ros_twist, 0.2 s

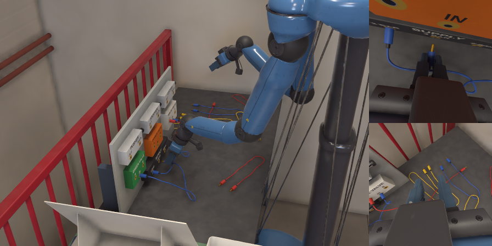R 428 -398 336, 65 -35 -67, -47 -88 0, 28. L 537 5 61, 42 1 -91, 1 -100 0, 12. Base. Camera 32 1381 1157, 25 -81 -53, -96 -28 -3

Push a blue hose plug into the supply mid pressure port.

right_twist: {linear: {x: 0.000, y: 0.000, z: 0.000}, angular: {x: 0.00, y: 0.00, z: 0.00}}
right_gripper: {position: 0.028}
left_twist: {linear: {x: 0.017, y: -0.013, z: -0.011}, angular: {x: 0.00, y: 0.00, z: 0.00}}
left_gripper: {position: 0.000}
cmd_vel: {linear: {x: 0.000, y: 0.000}, angular: {z: 0.00}}
